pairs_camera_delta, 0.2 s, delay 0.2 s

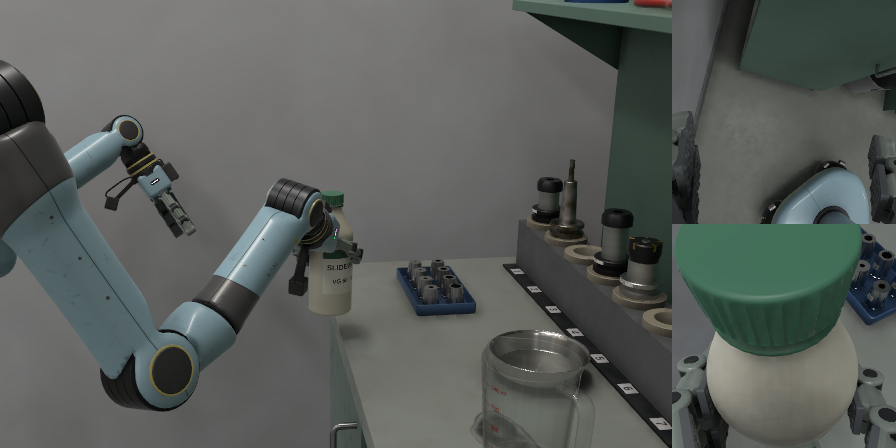R -4 53 1396, 24 34 91, 95 10 -29, 69. L -293 18 1663, 54 82 17, 28 2 -96, 104. Camera 599, 0 -96 -29

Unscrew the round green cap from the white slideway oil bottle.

R: position x=-54 y=-20 z=+71 rotation rx=+0.5 ry=-17.6 rz=-4.7 grip=-10 | L: position x=+23 y=+12 z=-11 rotation rx=+3.3 ry=+13.6 rz=-10.4
